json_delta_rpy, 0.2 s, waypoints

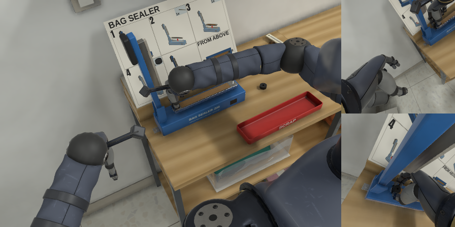R 578 98 89, 0 0 -100, 98 -20 0, 20, tips 16 31 124, 24 65 125, 6 66 125, -10 40 64, -21 39 58. L 395 359 184, 0 0 -100, -100 0 0, 70, tips 15 -4 125, 24 -89 126, 6 -89 125, -10 -40 66, -22 -39 60. Base. Camera -74 310 810, 64 -19 -74, -41 -90 -12

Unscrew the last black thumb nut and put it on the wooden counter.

{"right": {"position": {"x": 0.2, "y": -1.3, "z": -0.2}, "rotation": {"roll": 0.0, "pitch": 0.0, "yaw": 24.5}, "grip": 0.05, "thumb": {"thumb_x": 0.0, "thumb_y": 8.0, "thumb_z": -2.0}, "index": {"index_x": -0.9, "index_y": -3.7, "index_z": -0.8}, "middle": {"middle_x": -0.1, "middle_y": -3.4, "middle_z": -1.9}, "ring": {"ring_x": 0.0, "ring_y": 0.0, "ring_z": -3.0}, "little": {"little_x": 1.0, "little_y": 0.0, "little_z": -3.0}}, "left": {"position": {"x": -0.1, "y": -1.2, "z": 0.8}, "rotation": {"roll": 0.1, "pitch": 0.0, "yaw": 0.0}, "thumb": {"thumb_x": 0.1, "thumb_y": 0.3, "thumb_z": 0.0}, "index": {"index_x": 0.0, "index_y": -0.2, "index_z": 0.0}, "middle": {"middle_x": 0.0, "middle_y": -0.2, "middle_z": 0.0}, "ring": {"ring_x": 0.0, "ring_y": -0.1, "ring_z": 0.6}, "little": {"little_x": 0.5, "little_y": -0.2, "little_z": -0.2}}, "base": {"forward": -0.1, "left": 0.0, "turn_left": 0.0}}
